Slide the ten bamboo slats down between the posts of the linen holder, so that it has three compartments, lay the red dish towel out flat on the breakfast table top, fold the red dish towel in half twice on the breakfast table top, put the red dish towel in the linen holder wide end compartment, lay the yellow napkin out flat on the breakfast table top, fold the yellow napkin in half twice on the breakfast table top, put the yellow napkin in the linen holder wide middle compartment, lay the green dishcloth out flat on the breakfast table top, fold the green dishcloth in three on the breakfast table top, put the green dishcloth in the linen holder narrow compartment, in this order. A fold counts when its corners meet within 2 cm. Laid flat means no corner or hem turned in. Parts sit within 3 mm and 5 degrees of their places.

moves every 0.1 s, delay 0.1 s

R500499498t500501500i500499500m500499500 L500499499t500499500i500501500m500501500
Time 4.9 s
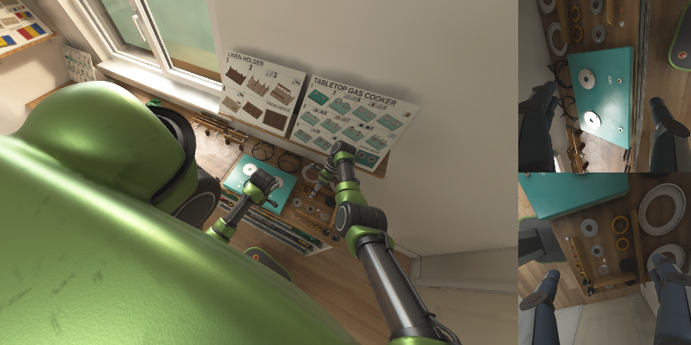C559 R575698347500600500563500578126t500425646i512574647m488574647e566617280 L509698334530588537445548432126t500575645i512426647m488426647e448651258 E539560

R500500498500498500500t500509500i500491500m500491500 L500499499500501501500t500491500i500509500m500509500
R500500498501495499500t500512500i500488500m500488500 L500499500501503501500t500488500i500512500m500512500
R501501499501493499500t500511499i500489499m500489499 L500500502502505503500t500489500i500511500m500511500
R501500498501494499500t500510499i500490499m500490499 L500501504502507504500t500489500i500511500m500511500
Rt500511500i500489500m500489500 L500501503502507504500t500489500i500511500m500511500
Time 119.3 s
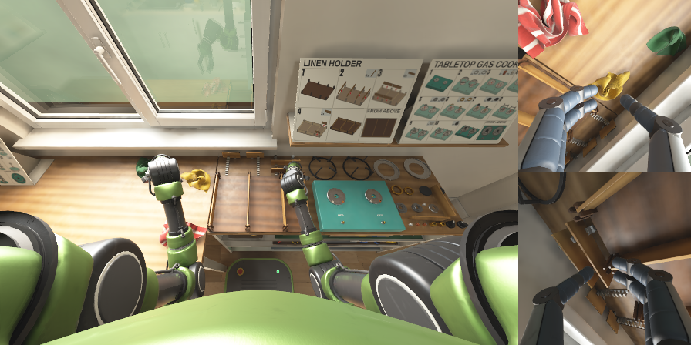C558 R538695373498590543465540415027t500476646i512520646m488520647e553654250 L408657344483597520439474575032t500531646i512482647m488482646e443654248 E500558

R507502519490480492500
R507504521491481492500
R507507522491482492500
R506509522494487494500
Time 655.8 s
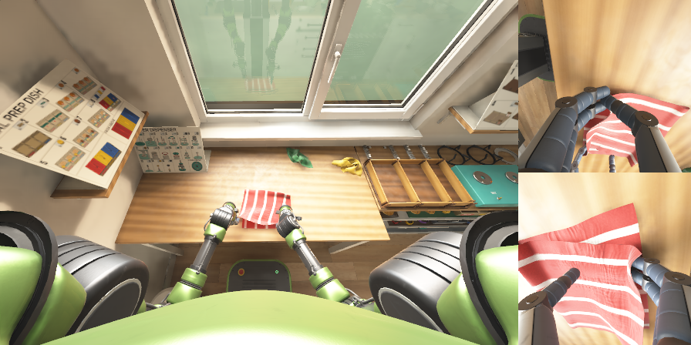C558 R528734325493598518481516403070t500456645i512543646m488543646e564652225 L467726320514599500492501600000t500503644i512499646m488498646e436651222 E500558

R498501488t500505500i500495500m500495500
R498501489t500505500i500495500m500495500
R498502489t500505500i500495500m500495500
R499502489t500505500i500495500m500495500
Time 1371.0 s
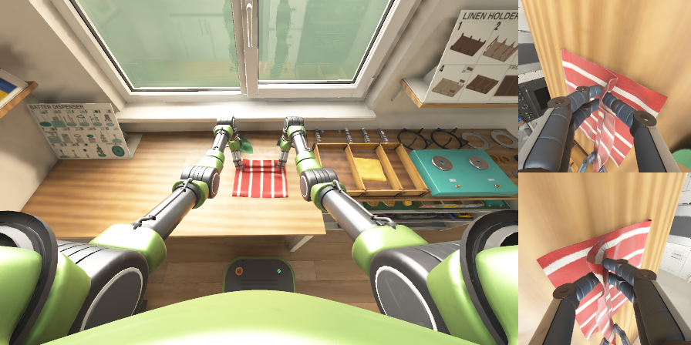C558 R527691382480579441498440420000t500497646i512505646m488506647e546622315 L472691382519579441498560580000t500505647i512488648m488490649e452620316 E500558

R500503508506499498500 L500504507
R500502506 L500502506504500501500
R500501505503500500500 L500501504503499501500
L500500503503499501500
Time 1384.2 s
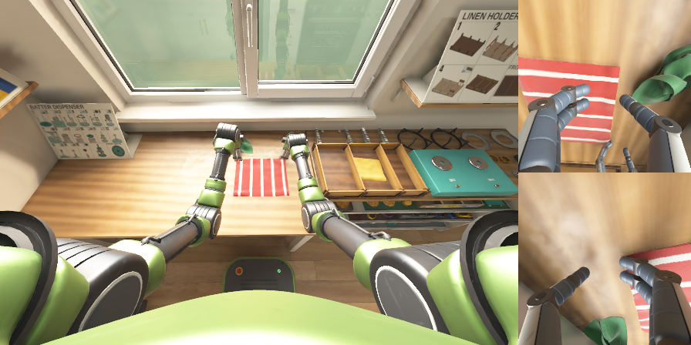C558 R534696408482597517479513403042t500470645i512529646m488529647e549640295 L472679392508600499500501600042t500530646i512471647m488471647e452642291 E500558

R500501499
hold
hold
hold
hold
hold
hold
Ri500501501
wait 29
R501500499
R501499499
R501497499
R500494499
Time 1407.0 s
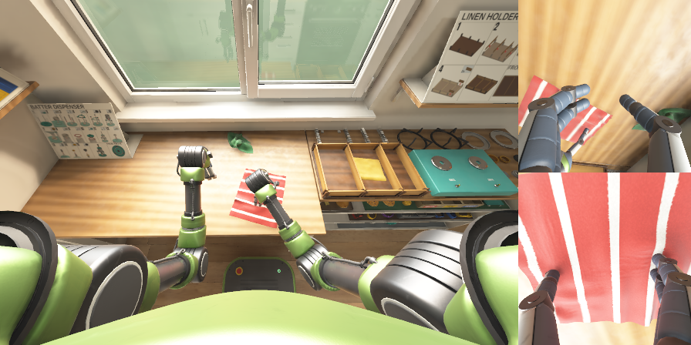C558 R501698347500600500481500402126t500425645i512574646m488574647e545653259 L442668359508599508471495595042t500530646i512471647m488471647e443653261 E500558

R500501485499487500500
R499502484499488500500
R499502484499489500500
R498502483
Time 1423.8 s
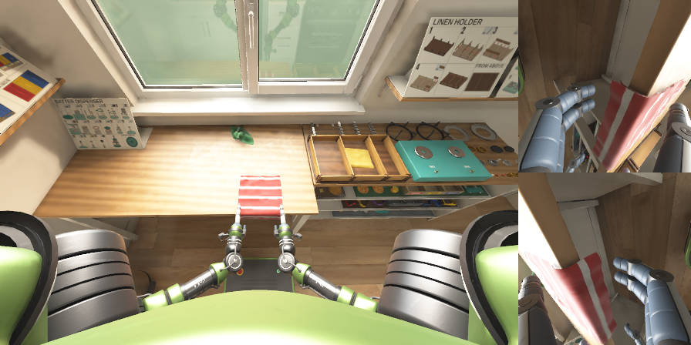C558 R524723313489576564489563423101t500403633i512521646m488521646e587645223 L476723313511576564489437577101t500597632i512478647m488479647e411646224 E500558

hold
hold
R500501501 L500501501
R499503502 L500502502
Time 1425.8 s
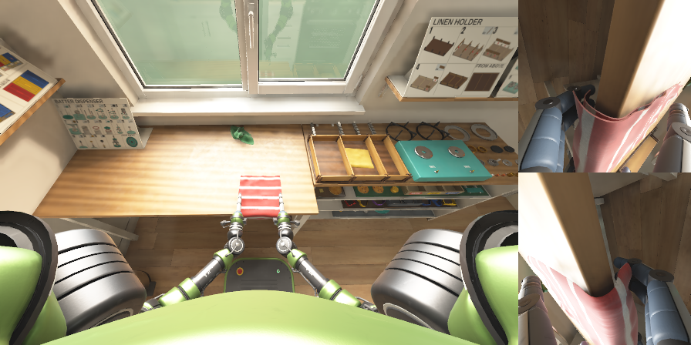C558 R524724329489576564488563424101t500403633i512521646m488521646e573649221 L476724328511576564489437577101t500597632i512478647m488479647e424650223 E500558

R499495489 L500496489
R499495487 L500497487
R499494488 L500496487
R500493488 L499494488
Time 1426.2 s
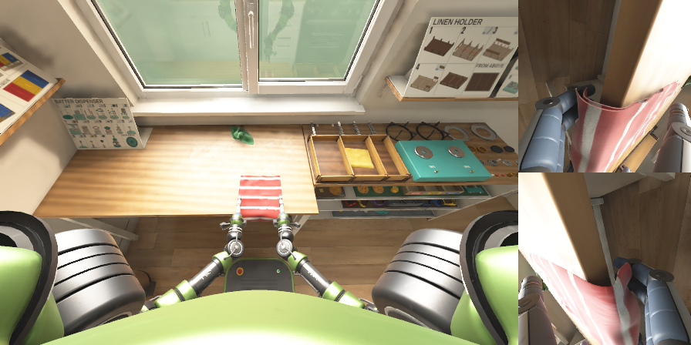C558 R523723326489576565488564424101t500403633i512521646m488521646e576648220 L476723325511576564489437577101t500597632i512478647m488479647e421649222 E500558

R500493489 L499493489
R500491490 L499491490
R500490491499500500500 L500490492499500500500
R500490492 L501490493
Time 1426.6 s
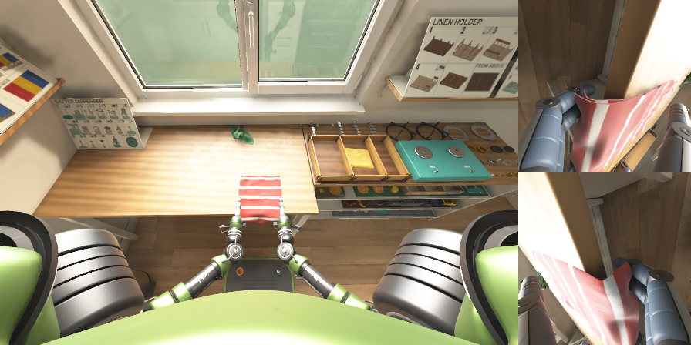C558 R523720323489576564488563424101t500403633i512521646m488521646e579647220 L476720322511576564489437576101t500597632i512478647m488479647e417647221 E500558

R500490494498500500500 L500490494498501500500
R500490495 L500490494
R500489496498500500500 L500489496
R501488496 L500489496498500500500
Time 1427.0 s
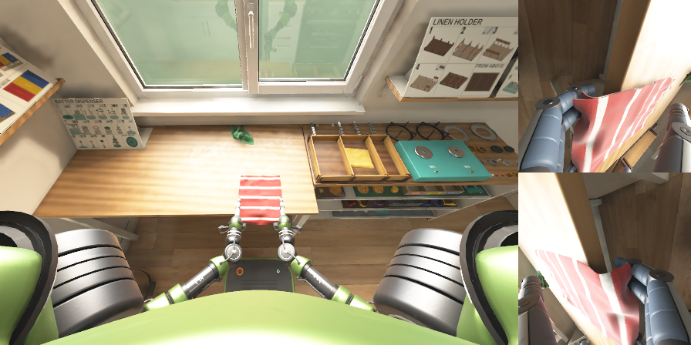C558 R523717321489577563488562422101t500403633i512521646m488521646e582646219 L476717320511577563489438578101t500597632i512478647m488479647e415646220 E500558

R500488497498499500500 L500489497
R500488498498499500500 L500489498498500500500
R500488499498499500500 L501488499498500500500
R500487499497500500500 L501488500497501500500
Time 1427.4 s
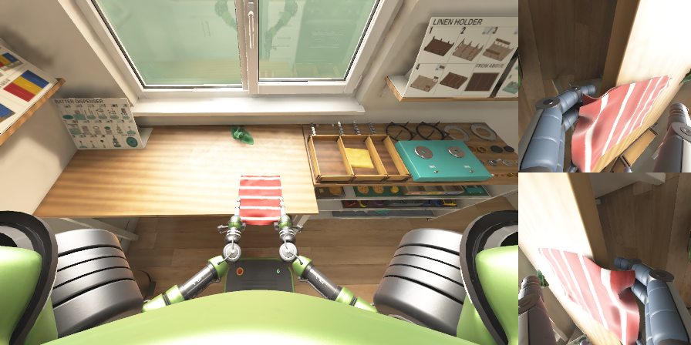C558 R523713320489578561489560421101t500403633i512521646m488521646e584645217 L476714319511578561489440579101t500597632i512478647m488479647e413645219 E500558

R500487500497500500500 L501488501497501500500
R500488501497500500500 L500489502497501500500
R500490501497499500500 L499490502
R500492501 L499492502498500500500
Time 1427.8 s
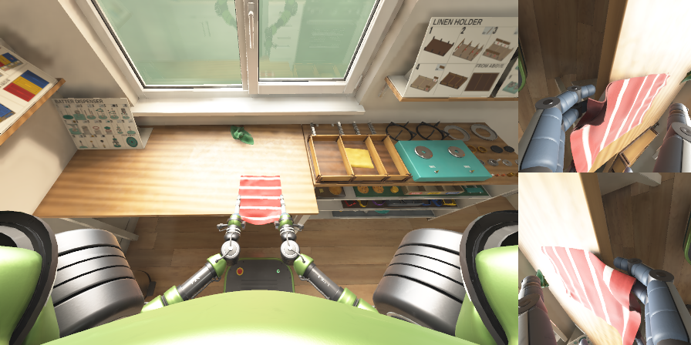C558 R523710320489580559489558419101t500403633i512521646m488521646e584644216 L476710319512580559490442581101t500597632i512478647m488479647e413645217 E500558

hold
L500497500
hold
hold
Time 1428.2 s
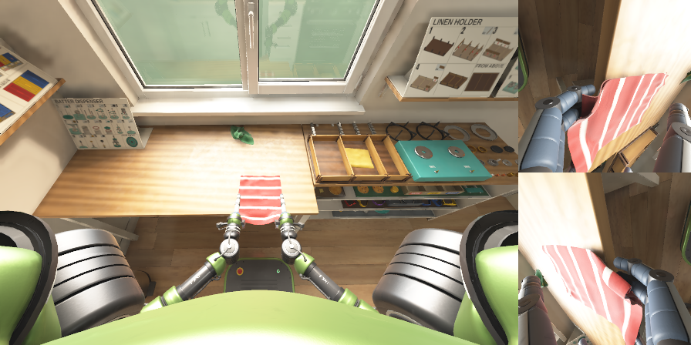C558 R523708320488581558490557418101t500403633i512521646m488521646e584644214 L476709320512581558490443582101t500597632i512478647m488479647e414645216 E500558

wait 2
Lt500493506i500502500m500501500
Lt500489507
Lt500493505
Lt500489507m500501500
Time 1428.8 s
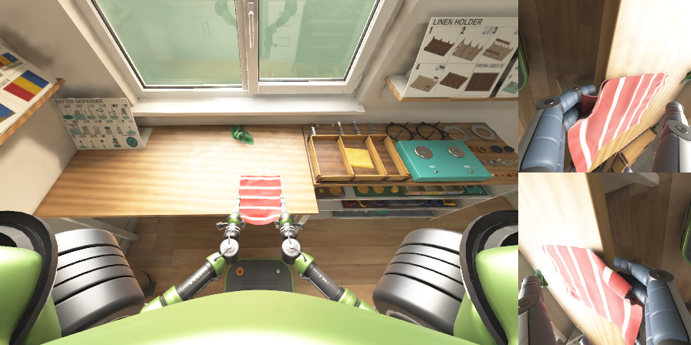C558 R523708320488581558490557418101t500403633i512521646m488521646e584644214 L476709320512581558490443582095t500591637i512480647m488479647e413645216 E500558

Lt500489506
Lt500489506
Lt500488505
Lt500488505
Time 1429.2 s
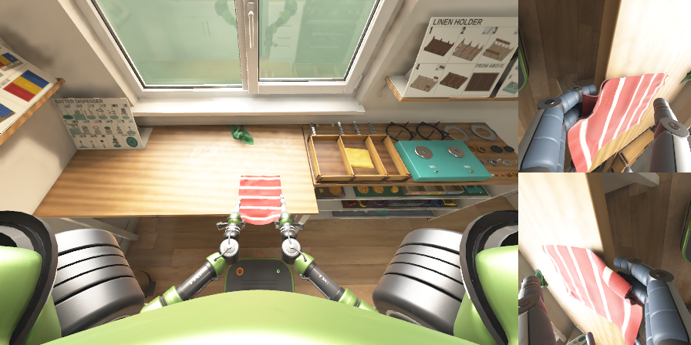C558 R523708320488581558490557418101t500403633i512521646m488521646e584644214 L476709320512581558490443582081t500579644i512480647m488480647e413645216 E500558

Lt500488504
Lt500488504
Lt500488503
Lt500488503
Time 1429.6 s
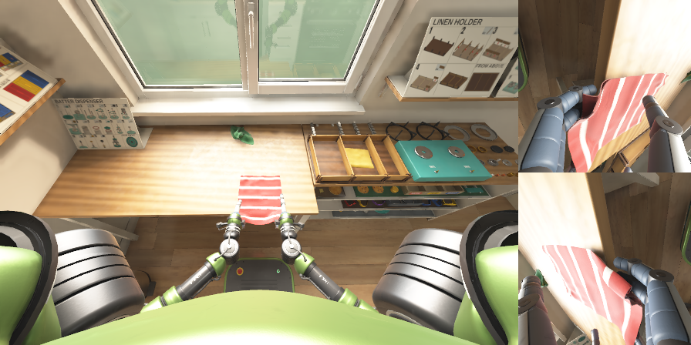C558 R523708320488581558490557418101t500403633i512521646m488521646e584644214 L476709320512581558490443582067t500564650i512480647m488480647e413645216 E500558

Lt500487502
Lt500487502
Rt500509506i500499500m500498500 Lt500487501
Rt500522512 Lt500487501
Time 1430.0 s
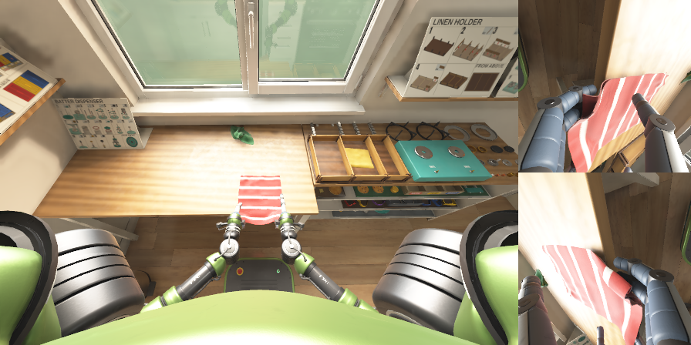C558 R523708320488581558490557418101t500403633i512521646m488521646e584644214 L476709320512581558490443582051t500549653i512480647m488480647e413645216 E500558

Rt500514508 Lt500487500
Rt500525510i500499500 Lt500487500
Rt500532509 Lt500487499
Rt500533507 Lt500488498
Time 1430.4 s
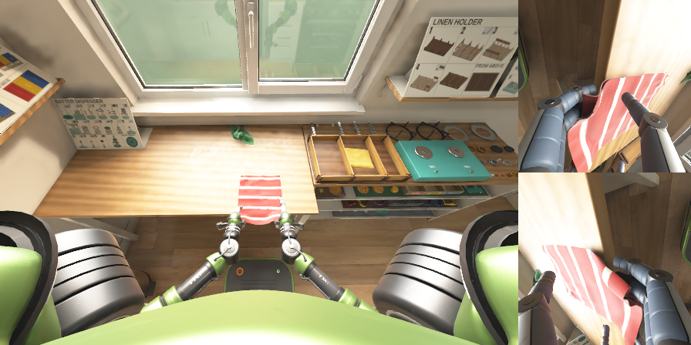C558 R523708320488581558490557418083t500420643i512520646m488520646e584644214 L476709320512581558490443582037t500535654i512480647m488480647e413645216 E500558

Rt500533503 Lt500488498
Rt500533498 Lt500490498
Rt500532495 Lt500492498
Rt500531491 Lt500494498
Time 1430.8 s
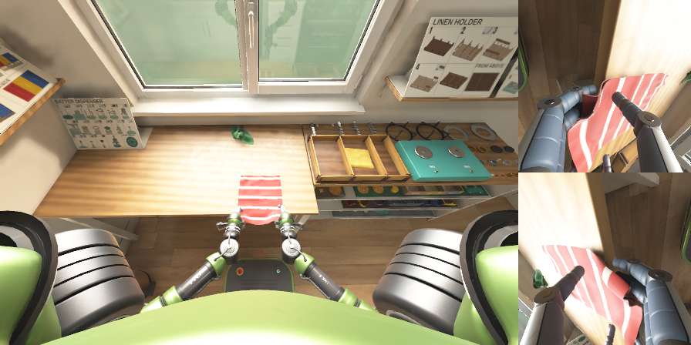C558 R523708320488581558490557418036t500467651i512520646m488519646e584644214 L476709320512581558490443582021t500518652i512480647m488480647e413645216 E500558

Rt500521492 Lt500496498
Rt500512495 Lt500496498
Lt500497498
Lt500497498
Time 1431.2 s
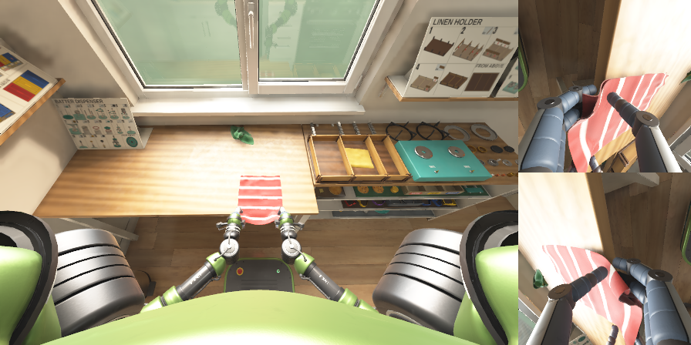C558 R523708320488581558490557418007t500496643i512520646m488519646e584644214 L476709320512581558490443582015t500512649i512480647m488480647e413645216 E500558

Lt500497498
Lt500496498
Lt500496497
Rt500497504i500496500m500496500 Lt500494499i500505500m500506500
R500500498 L500500499
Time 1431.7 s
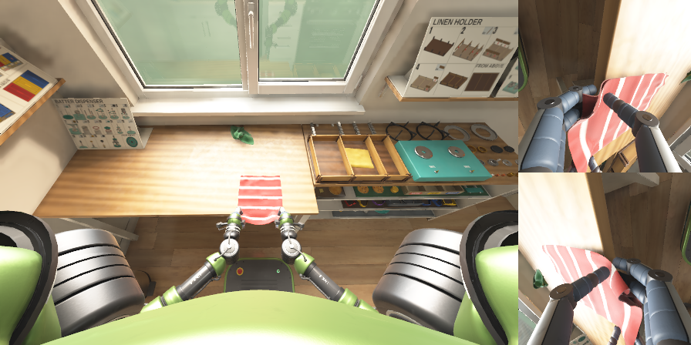C558 R523708320488581558490557418004t500498642i512520646m488519646e584644214 L476709320512581558490443582009t500506646i512480647m488480647e413645216 E500558

R499500497t500499503i500496500m500495500 L500500497i500505500m500506500
R498500495t500503501i500496500m500495500 L501500495i500505500m500506500
R498500494i500496500m500495500 L501500495i500505500m500506500
R498500494i500496500m500495500 L502500495i500505500m500507499
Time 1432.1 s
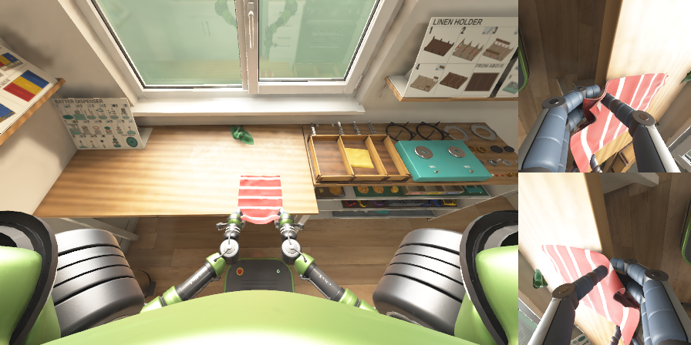C558 R523708319488581558490557418002t500496646i512516646m488515646e584644215 L476709319512581558490443582000t500502646i512485647m488486647e413644216 E500558

Ri500495500m500495500 L501500496i500506500m500508499
R499500497i500495500m500494500 L501500497i500507499m500508499
Ri500495500m500493499 Li500507499m500508499
Ri500494500m500493499 Li500508499m500509499
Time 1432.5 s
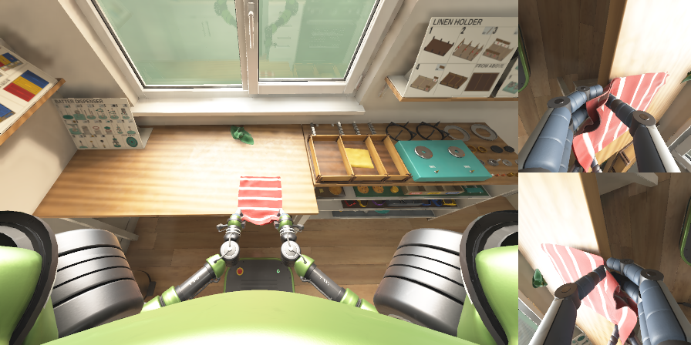C558 R523708318488581558490557418000t500497647i512511647m488511648e586643215 L477709318512581558490443582000t500505647i512489648m488490648e411644217 E500558

Ri500494500m500492499 Li500508499m500504498
R500500500i500493499m500492499 Li500509499
Ri500492498m500491498 Lt500487494i500510496m500512495
Rt500508496i500494497m500493497 Lt500476486i500518490m500521490
